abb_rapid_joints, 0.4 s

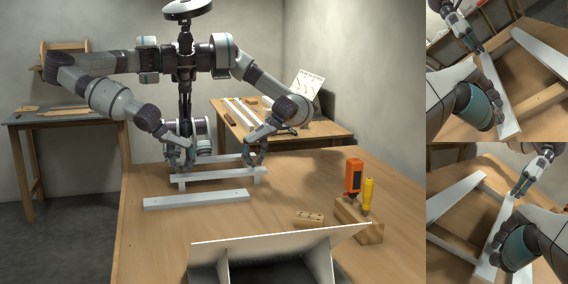R joints 123 48 -117 109 115 -38 -47, 621 -93 888, 0 0 -100, 1 100 0, 8, tips 22 43 153, 30 72 155, 6 72 155. L joints 60 48 -33 107 89 -84 -51, 626 215 887, 0 0 -100, 0 100 0, 8, tips 21 -44 153, 29 -73 155, 6 -72 155. Torso joints 453. Base. Camera 2153 -198 1496, -94 15 -31, 16 99 -3
T_ROB_R: MoveAbsJ [122.9,48.1,-117.5,109.4,115.3,-37.5,-46.8], vmax, fine, tool0;
T_ROB_R: g_MoveTo 8.3;
T_ROB_R: Set_thumb [21.8,43.4,153.4];
T_ROB_R: Set_index [29.7,72.2,154.6];
T_ROB_R: Set_middle [6.1,72.0,154.7];
T_ROB_L: MoveAbsJ [60.2,48.2,-32.8,106.6,88.6,-84.1,-51.3], vmax, fine, tool0;
T_ROB_L: g_MoveTo 8.0;
T_ROB_L: Set_thumb [21.4,-44.0,153.1];
T_ROB_L: Set_index [29.3,-72.5,155.0];
T_ROB_L: Set_middle [5.8,-72.3,154.6];
Set_torso [453.3];
Set_base [0.0,0.0,0.0];

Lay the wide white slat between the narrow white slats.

T_ROB_R: MoveAbsJ [123.8,48.3,-117.9,109.8,114.5,-36.8,-44.1], vmax, fine, tool0;
T_ROB_R: g_MoveTo 14.7;
T_ROB_R: Set_thumb [21.5,38.9,153.7];
T_ROB_R: Set_index [29.7,76.7,154.6];
T_ROB_R: Set_middle [6.1,77.0,154.7];
T_ROB_L: MoveAbsJ [60.4,48.4,-32.6,106.9,88.9,-84.3,-51.0], vmax, fine, tool0;
T_ROB_L: g_MoveTo 7.6;
T_ROB_L: Set_thumb [21.1,-44.1,153.1];
T_ROB_L: Set_index [29.0,-72.7,154.4];
T_ROB_L: Set_middle [5.6,-72.5,154.1];
Set_base [0.1,0.1,0.0];
